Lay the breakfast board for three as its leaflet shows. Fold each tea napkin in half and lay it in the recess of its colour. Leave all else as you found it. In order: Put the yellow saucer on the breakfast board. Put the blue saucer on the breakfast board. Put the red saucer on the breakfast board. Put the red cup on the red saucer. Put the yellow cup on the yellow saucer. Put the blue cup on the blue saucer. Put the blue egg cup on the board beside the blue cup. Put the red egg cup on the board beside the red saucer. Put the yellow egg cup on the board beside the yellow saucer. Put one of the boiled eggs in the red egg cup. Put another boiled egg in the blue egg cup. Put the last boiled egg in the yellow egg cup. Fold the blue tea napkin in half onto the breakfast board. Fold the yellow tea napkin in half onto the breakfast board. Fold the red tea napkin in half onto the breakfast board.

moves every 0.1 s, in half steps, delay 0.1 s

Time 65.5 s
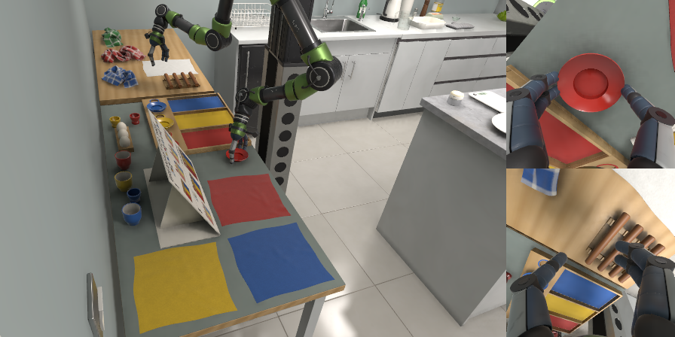C537 R388681717501600500549500587070t500456646i512543647m488543647e469637687 L499716559500600500462500407087t500553645i512449646m488449646e569614540

hold
hold
L503494501
L503486501
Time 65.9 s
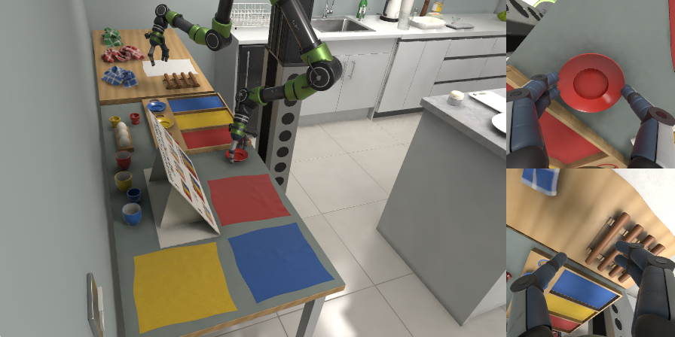C537 R388681717501600500549500587070t500456646i512543647m488543647e469637687 L499716559500600500462500407087t500553645i512449646m488449646e569614540

L502472499
L500462500
L496450500
L488444503
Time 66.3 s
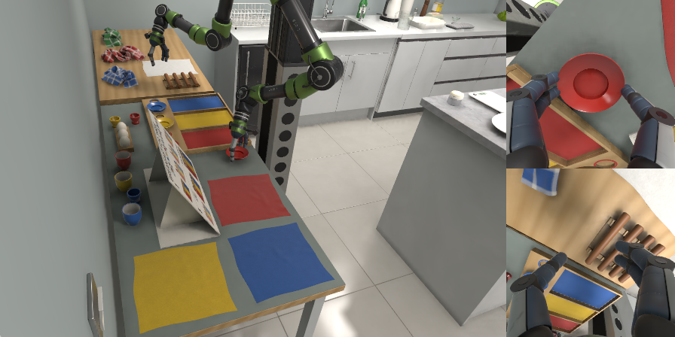C537 R388681716501600500549500587070t500456646i512543647m488543647e469637687 L499711559500600500462500407087t500553645i512449646m488449646e570612539

L464448507
L437460510500498500500
L412474512
L399486513500496500500
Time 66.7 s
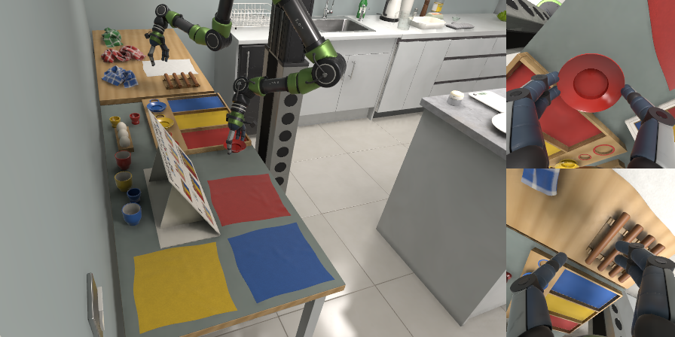C537 R388681716501600500549500587070t500456646i512543647m488543647e469637687 L494704560500600500463500407087t500553645i512449646m488449646e573612546

L394494513500496500500
L393498514500496500500
L393498514498496501500
L391496514498496501500
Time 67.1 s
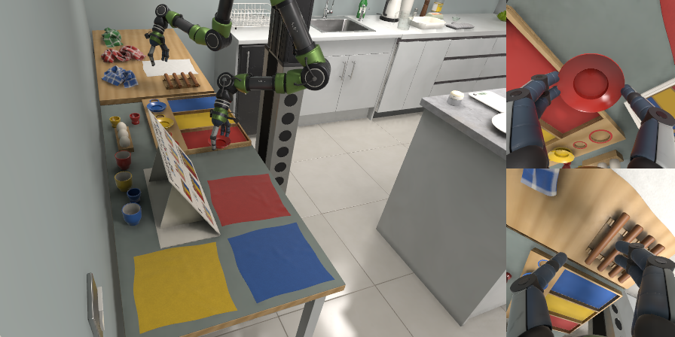C537 R388681717501600500549500587070t500456646i512543647m488543647e469637687 L475703563500600500465500406087t500553645i512449646m488449646e560625560

L391496514499496503500
L390498512501496502500
L391498514501496502500
L392498516500496500500
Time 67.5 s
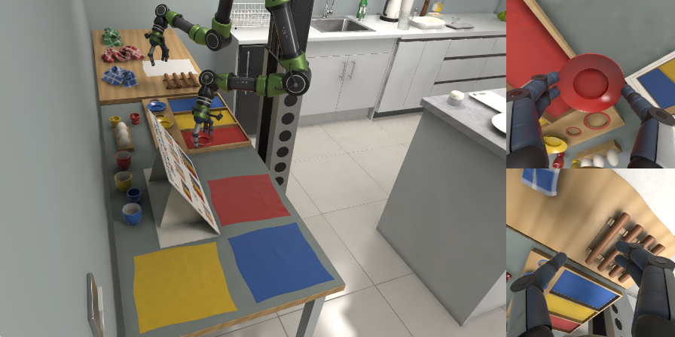C537 R388681717501600500549500587070t500456646i512543647m488543647e469637687 L459702565499600500467499406087t500553645i512449646m488449646e548631564

L392496516500496500500
L394498513500496500500
L400502510500496500500
L411510510
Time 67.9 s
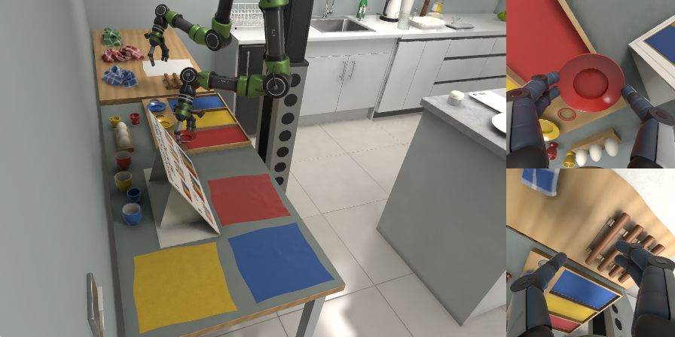C537 R388681717501600500549500587070t500456646i512543647m488543647e469637687 L439702568500600500469500405087t500553645i512449646m488449646e527637569

L434520509
L459526507
L482524503
L492518501
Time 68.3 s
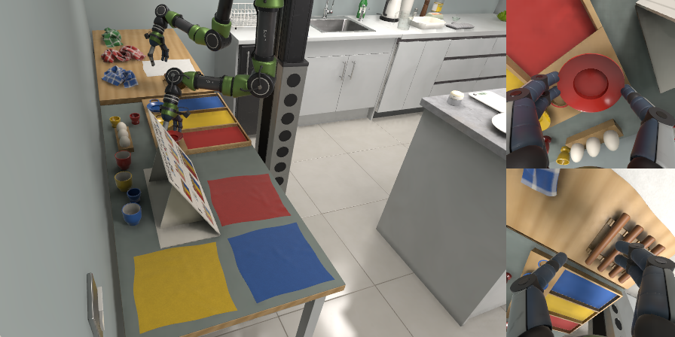C537 R388681717501600500549500587070t500456646i512543647m488543647e469637687 L428706569500600500470500405087t500553645i512449646m488449646e517638571

hold
hold
hold
hold
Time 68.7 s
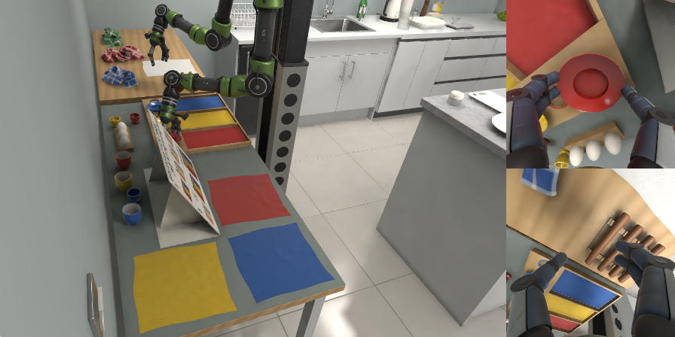C537 R388681717501600500549500587070t500456646i512543647m488543647e469637687 L427707569500600500470500405087t500553645i512449646m488449646e516638571

hold
hold
L504498498
hold
L504498498
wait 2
L502500499
L502502499
L502508499
L502512499
L501514497
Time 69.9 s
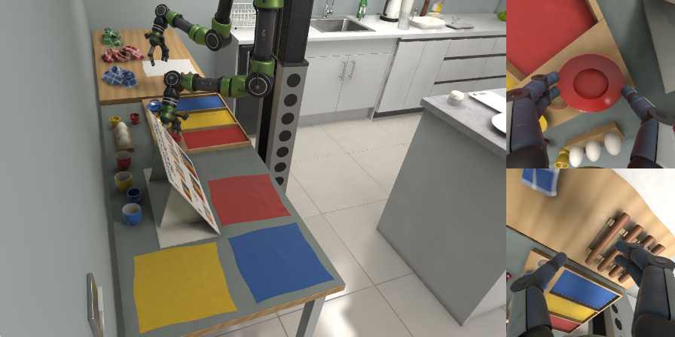C537 R388681717501600500549500587070t500456646i512543647m488543647e469637687 L427708569500600500470500405087t500553645i512449646m488449646e516638571

L501514497
L501512497
hold
L502504499
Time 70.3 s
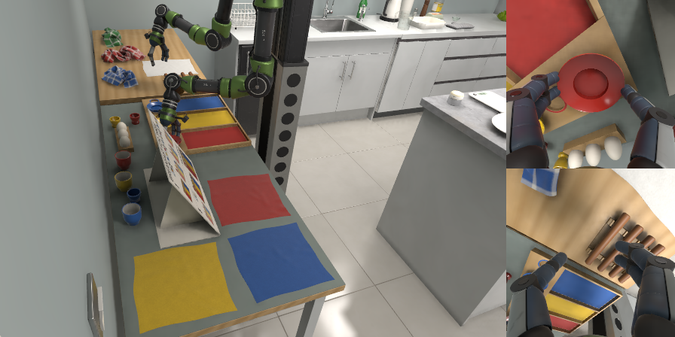C537 R388681717501600500549500587070t500456646i512543647m488543647e469637687 L427711569500600500470500405087t500553645i512449646m488449646e516638571

hold
L502500499
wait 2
Lt500494500i500505500m500505500
Lt500501500i500500501m500500501
Lt500501500i500498500m500498500
Lt500502500i500497500m500497500
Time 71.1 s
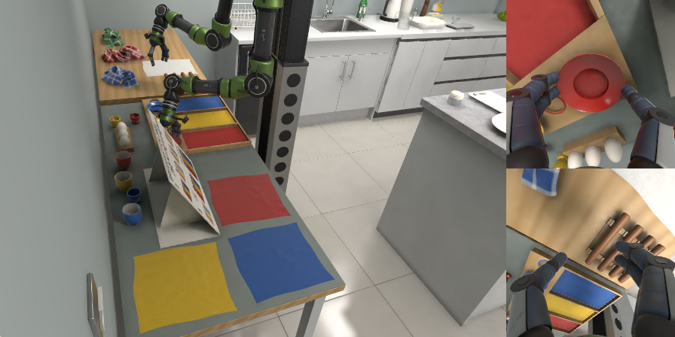C537 R388681717501600500549500587070t500456646i512543647m488543647e469637687 L427711569500600500470500405090t500555645i512448647m488448647e516638571

Lt500503500i500497500m500497500
Lt500508500i500492500m500492500
Lt500511500i500488500m500488500
Lt500508500m500491500
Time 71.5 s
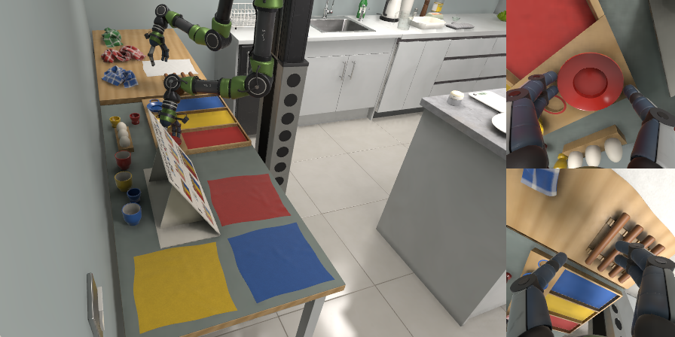C537 R388681717501600500549500587070t500456646i512543647m488543647e469637687 L427711569500600500470500405105t500562645i512440647m488440647e516638571

Li500495500m500495500
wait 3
L502490499
L502478499
L502456499
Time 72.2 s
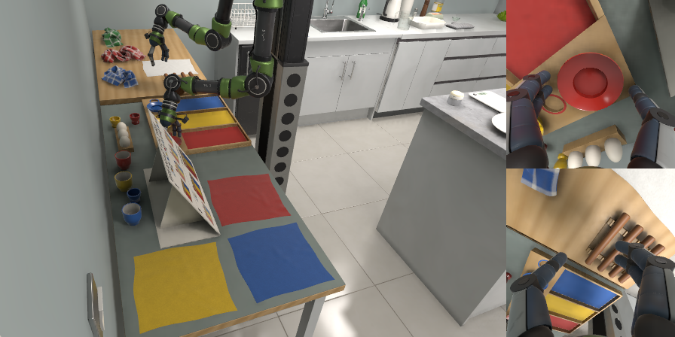C537 R388681717501600500549500587070t500456646i512543647m488543647e469637687 L427710569500600500470500405114t500566645i512435647m488435647e516638571

L498438496t500495500i500504500m500504500
L484424487500502500500t500496501i500502500m500502500
L465422478500506500500t500492502i500505501m500505501
L434438463500510500500t500495500i500505500m500505500
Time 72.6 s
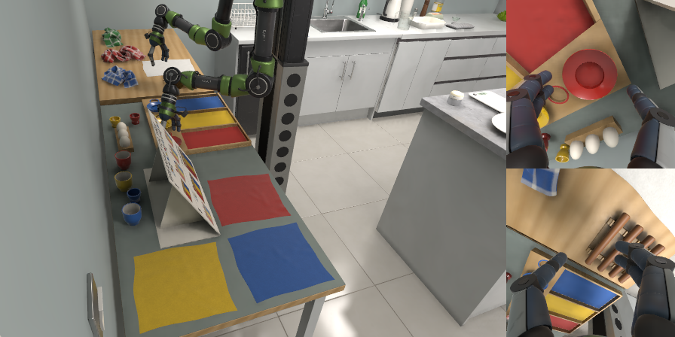C537 R388681717501600500549500587070t500456646i512543647m488543647e469637687 L426701568500600500470500405108t500563646i512437647m488437647e516638571

L409458450500514500500t500492500i500508500m500509500
L390478441500516500500t500501500i500500499m500501500
L384492437500514500500t500495500i500504500m500504500
L385500434500510500500t500497500i500506500m500504500
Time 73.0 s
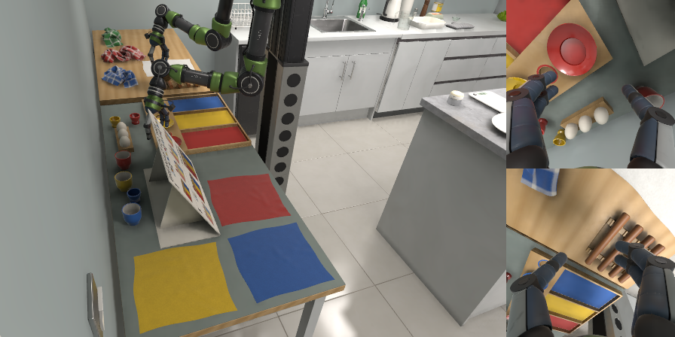C537 R388681717501600500549500587070t500456646i512543647m488543647e469637687 L411694560500600500462500407097t500557646i512443647m488443647e501638572

L389506430t500500499i500501500m500500499
L405510421t500497500i500504500m500504500
L426514414499502503500t500498500i500503500
L456518412t500496500i500504500m500505500
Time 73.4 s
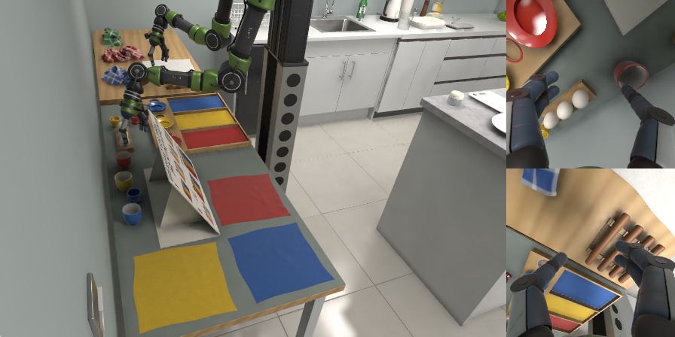C537 R388681717501600500549500587070t500456646i512543647m488543647e469637687 L393695549501600500459501409090t500554646i512447647m488446647e484634569

L482518417t500496500i500505500m500505500
L499516433t500496500m500504500
L505510452t500498500i500502500m500502500
L506506473t500493500i500505500m500505500
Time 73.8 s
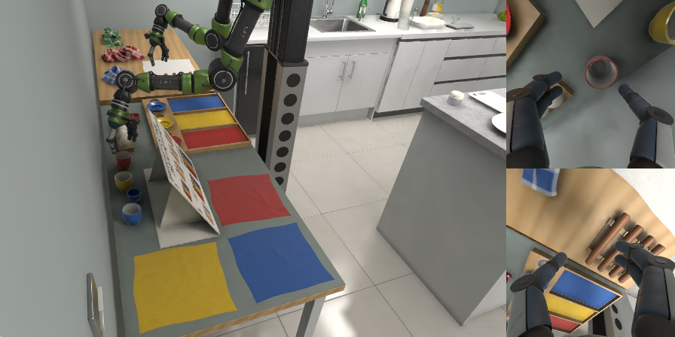C537 R388681717501600500549500587070t500456646i512543647m488543647e469637687 L389698536500600500459500409081t500550646i512452647m488452647e481632566

Lt500499500i500501500m500502500
Lt500494500i500505500m500505500
Lt500502500i500499500m500499500
hold
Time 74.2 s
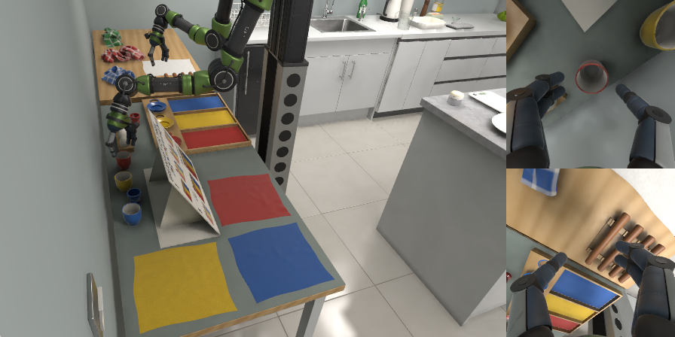C537 R388681717501600500549500587070t500456646i512543647m488543647e469637687 L389699534500600500459500409075t500547646i512454647m488454647e481632565

hold
L502502499
L502506499
L499514498
L499524498
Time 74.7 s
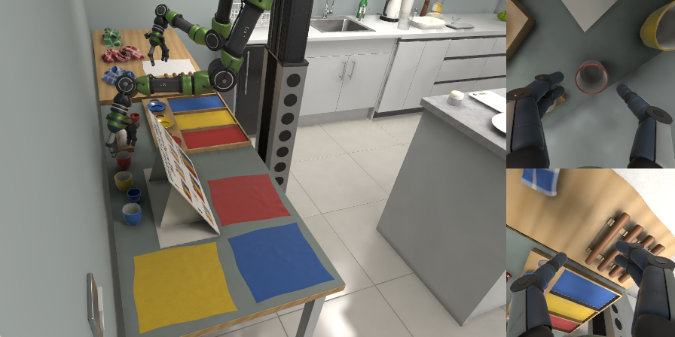C537 R388681717501600500549500587070t500456646i512543647m488543647e469637687 L389700534500600500459500409077t500548646i512454647m488454647e481632565

L498530496
L499534498
L499532498
L500530500
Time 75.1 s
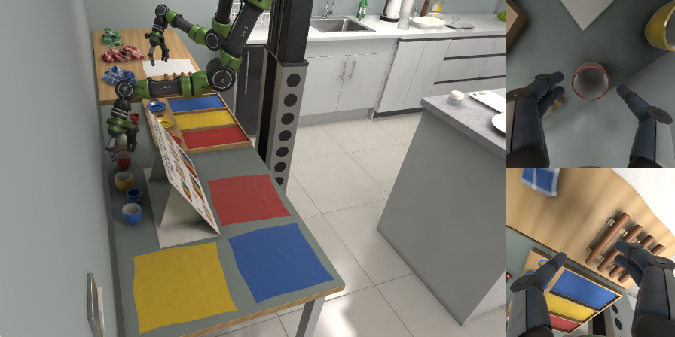C537 R388681717501600500549500587070t500456646i512543647m488543647e469637687 L388705533500600500459500409077t500548646i512454647m488454647e479632565

L500522500
L502516499
L502508499
hold
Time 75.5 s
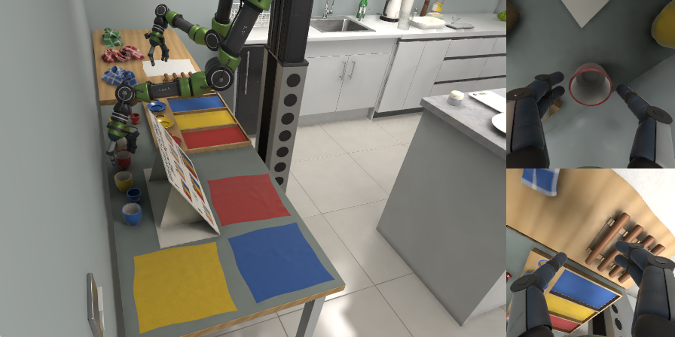C537 R388681717501600500549500587070t500456646i512543647m488543647e469637687 L388709533500600500459500409077t500548646i512454647m488454647e478631565

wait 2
Lt500492500i500508500m500508500
Lt500489500i500512500m500512500
Lt500489500i500512500m500512500
Li500506500m500506500
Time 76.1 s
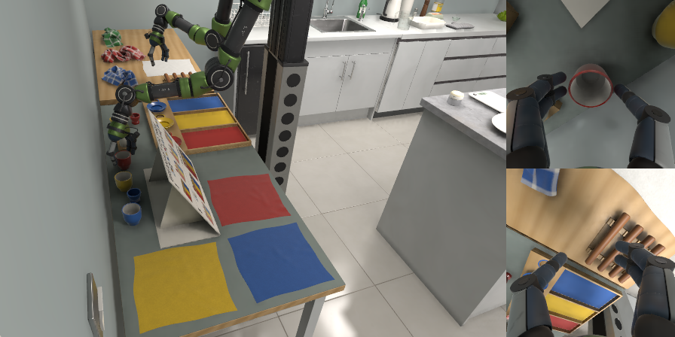C537 R388681717501600500549500587070t500456646i512543647m488543647e469637687 L388709533500600500459500409061t500540646i512462647m488462647e478631565

Lt500496499i500503499m500503499
Lt500492498i500505499m500505499
Lt500491498i500507499m500507499
hold
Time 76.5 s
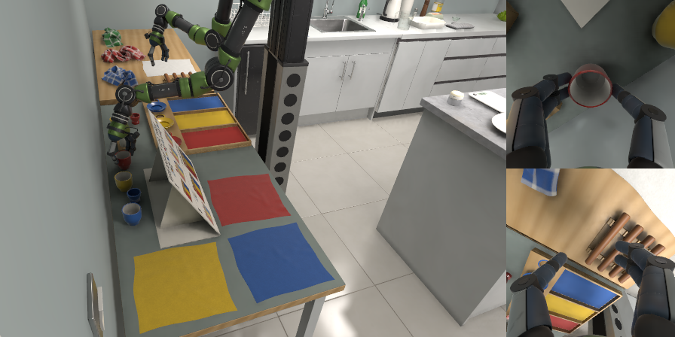C537 R388681717501600500549500587070t500456646i512543647m488543647e469637687 L388709533500600500459500409052t500535645i512465646m488466646e478631565

Lt500492499i500509499m500507499
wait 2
L502492499
L502484499
L502470499
L504458498
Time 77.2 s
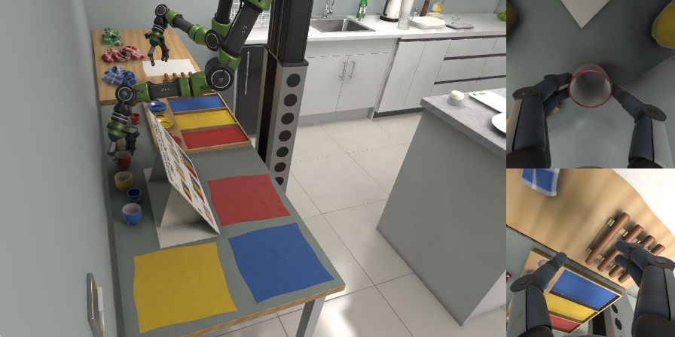C537 R388681717501600500549500587070t500456646i512543647m488543647e469637687 L388708533500600500459500409051t500535645i512466646m488467646e479631565

L503446501
L503442503
L502442519
L503446538
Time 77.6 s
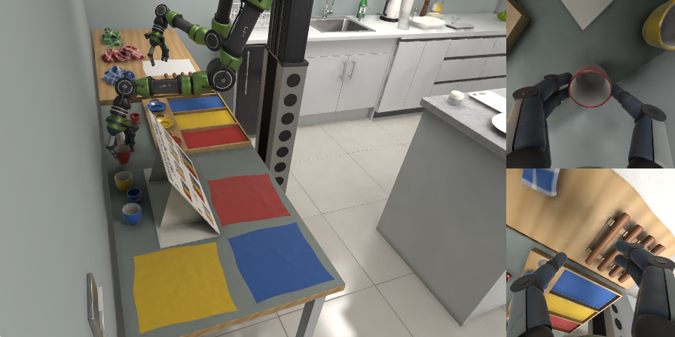C537 R388681717501600500549500587070t500456646i512543647m488543647e469637687 L388699534500600500459500409051t500535645i512466646m488467646e480632566

L507458562
L518470577500498500500
L539482581500496500500
L561490576
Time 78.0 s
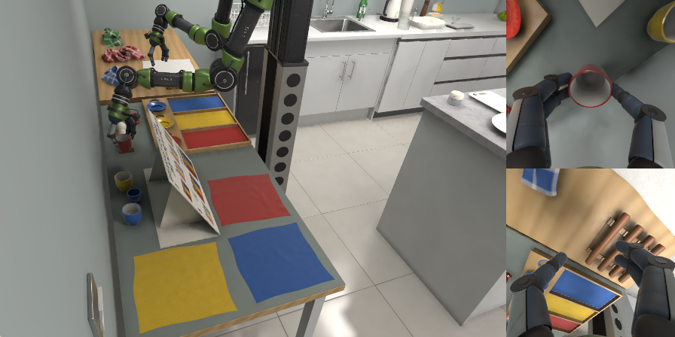C537 R388681717501600500549500587070t500456646i512543647m488543647e469637687 L390693543499600500459499409051t500535645i512466646m488467646e484634569

L581494567502494499500
L591496561502494499500
L596498557502492499500
L599500553500492500500
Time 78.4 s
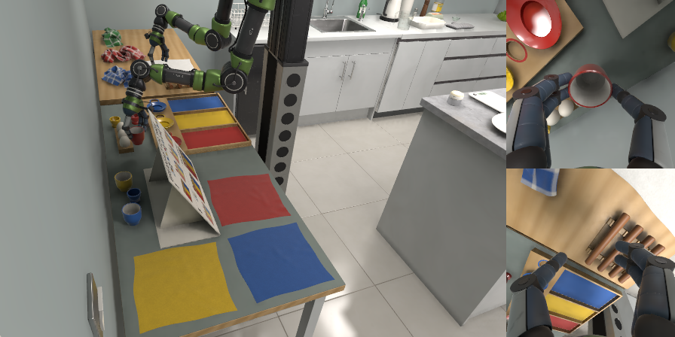C537 R388681717501600500549500587070t500456646i512543647m488543647e469637687 L402692555499600500462499407051t500535645i512466646m488467646e498637572

L599500553500492500500
L596502552
L587510545501496497500
R502498499 L572520536501496497500
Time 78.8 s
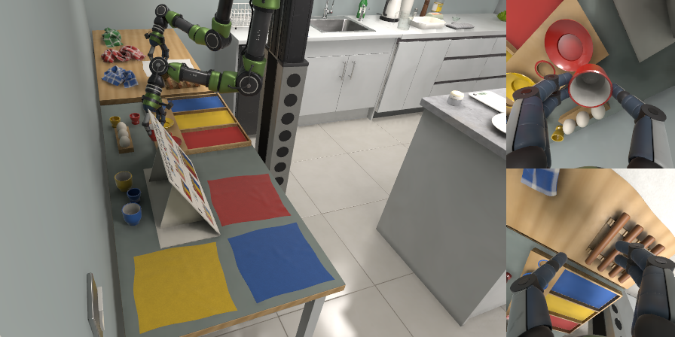C537 R388681717501600500549500587070t500456646i512543647m488543647e469637687 L418692564499600499466499406051t500535645i512466646m488467646e512638572

L552526524
L535526515
L524522509
L516514506
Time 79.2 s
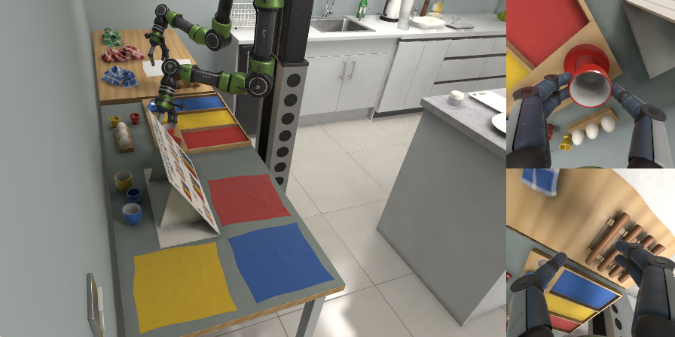C537 R388681717501600500549500587070t500456646i512543647m488543647e469637687 L426696568500600499467499406051t500535645i512466646m488467646e517638571

L511508504
hold
hold
hold
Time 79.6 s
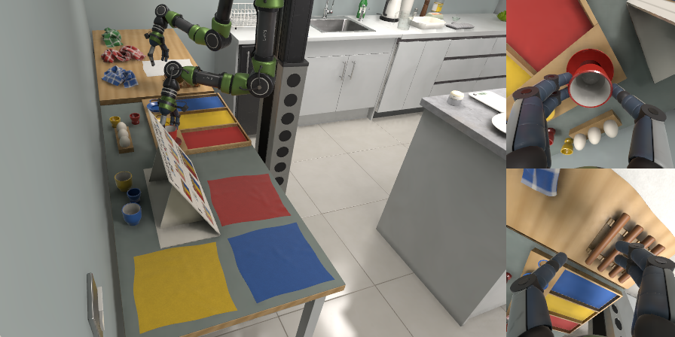C537 R388681717501600500549500587070t500456646i512543647m488543647e469637687 L428698569500600500467500406051t500535645i512466646m488467646e518638571

L502502499
L502504499
L500510500
L502516499
L502520499
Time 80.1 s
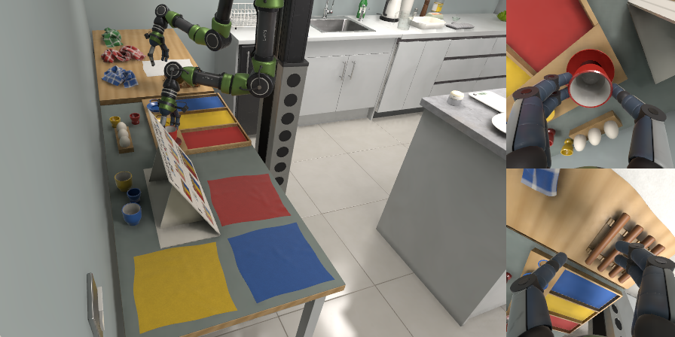C537 R388681717501600500549500587070t500456646i512543647m488543647e469637687 L427699569500600500467500406051t500535645i512466646m488467646e518638571

L502518499
L502514499
L502510499
hold
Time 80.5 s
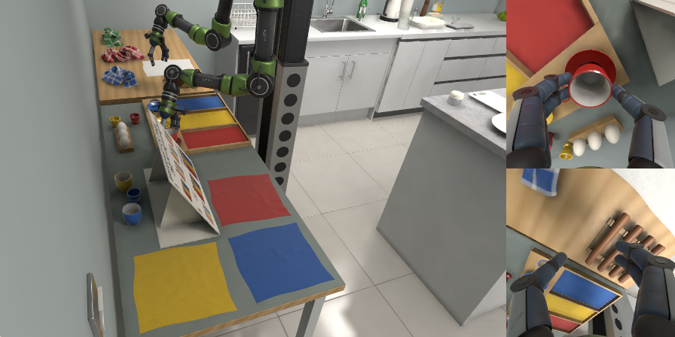C537 R388681717501600500549500587070t500456646i512543647m488543647e469637687 L427702569500600500467500406051t500535645i512466646m488467646e518638571

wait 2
L502500499t500494499i500506499m500505499
Lt500498500i500502500m500502500
Lt500501500i500499500m500499500
Lt500502500i500498500m500498500
Lt500503500i500497500m500496500
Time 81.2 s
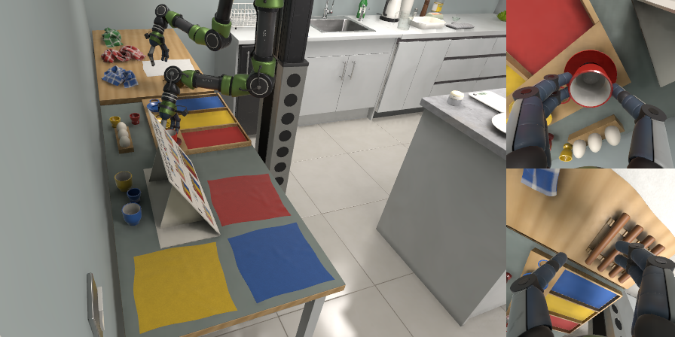C537 R388681717501600500549500587070t500456646i512543647m488543647e469637687 L427703569500600500467500406054t500536645i512465647m488466646e518638571

Lt500504500i500496500m500495500
Lt500510500i500490500m500489500
hold
hold
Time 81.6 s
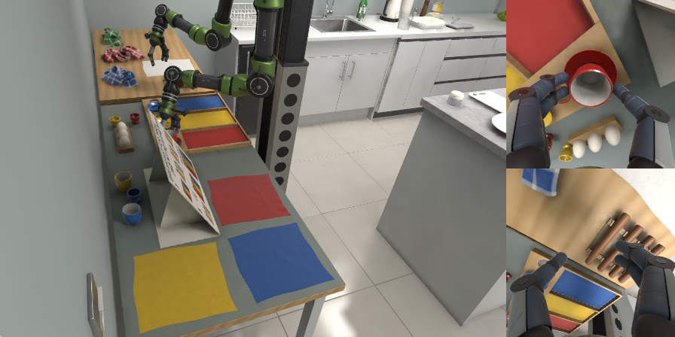C537 R388681717501600500549500587070t500456646i512543647m488543647e469637687 L427703569500600500467500406071t500545645i512457647m488457646e518638571

Lm500497500
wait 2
L502498499
R502490499e500492500 L502490499e500492500
R502480499e500482500 L502480499e500482500
R502472499e500474500 L502474499e500474500
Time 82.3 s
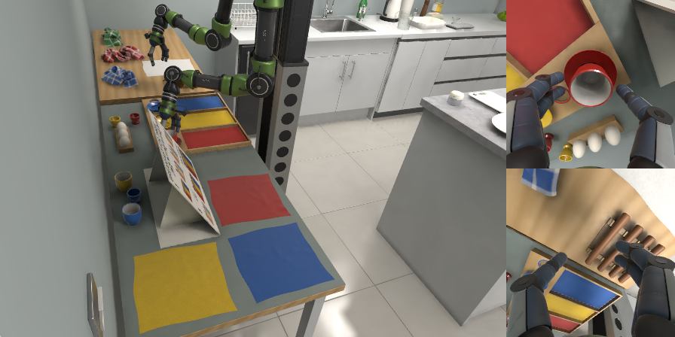C537 R388681717501600500549500587070t500456646i512543647m488543647e469636687 L427702569500600500467500406076t500547645i512454647m488454646e518637571

R502476499e500478500 L503478501e500478500
hold
L502496499
R502498499
